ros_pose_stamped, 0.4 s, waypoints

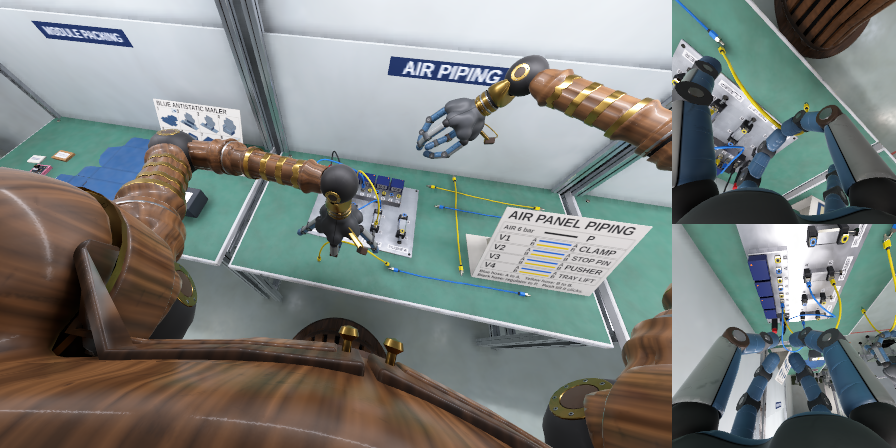R 766 -117 344, 0 54 -84, -64 64 41, 27, tips 0 -24 179, 23 0 179, 0 23 179, -23 0 179. L 413 88 215, 1 -1 -100, -100 -1 -1, 0, tips 0 8 164, 116 0 177, 0 -9 164, -129 0 171. Base. Camera 103 16 871, 49 13 -86, 25 -97 0
right_pose: {position: {x: 0.7664, y: -0.1171, z: 0.3439}, orientation: {x: -0.329, y: 0.901, z: 0.265, w: 0.097}}
right_gripper: {position: 0.0275}
right_thumb: {thumb_x: 0.0000, thumb_y: -0.0237, thumb_z: 0.1789}
right_index: {index_x: 0.0235, index_y: 0.0000, index_z: 0.1789}
right_middle: {middle_x: 0.0002, middle_y: 0.0234, middle_z: 0.1788}
right_ring: {ring_x: -0.0233, ring_y: 0.0002, ring_z: 0.1788}
left_pose: {position: {x: 0.4126, y: 0.0881, z: 0.2152}, orientation: {x: -0.710, y: 0.704, z: -0.006, w: 0.002}}
left_gripper: {position: 0.0000}
left_thumb: {thumb_x: 0.0000, thumb_y: 0.0084, thumb_z: 0.1637}
left_index: {index_x: 0.1159, index_y: 0.0003, index_z: 0.1770}
left_middle: {middle_x: -0.0002, middle_y: -0.0086, middle_z: 0.1635}
left_ring: {ring_x: -0.1289, ring_y: 0.0001, ring_z: 0.1712}
base: {forward: 0.0000, left: 0.0000, turn_left: 0.000}

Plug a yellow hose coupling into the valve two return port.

right_pose: {position: {x: 0.7664, y: -0.1172, z: 0.3440}, orientation: {x: -0.326, y: 0.902, z: 0.265, w: 0.099}}
right_gripper: {position: 0.0270}
right_index: {index_x: 0.0245, index_y: -0.0006, index_z: 0.1787}
right_middle: {middle_x: 0.0000, middle_y: 0.0239, middle_z: 0.1788}
right_ring: {ring_x: -0.0233, ring_y: 0.0004, ring_z: 0.1791}
left_pose: {position: {x: 0.4123, y: 0.0884, z: 0.2641}, orientation: {x: -0.710, y: 0.704, z: -0.003, w: 0.002}}
left_thumb: {thumb_x: 0.0000, thumb_y: -0.0101, thumb_z: 0.1467}
left_index: {index_x: 0.1164, index_y: 0.0003, index_z: 0.1769}
left_middle: {middle_x: -0.0002, middle_y: 0.0188, middle_z: 0.1368}
left_ring: {ring_x: -0.1287, ring_y: 0.0001, ring_z: 0.1713}
base: {forward: -0.0002, left: 0.0001, turn_left: 0.000}
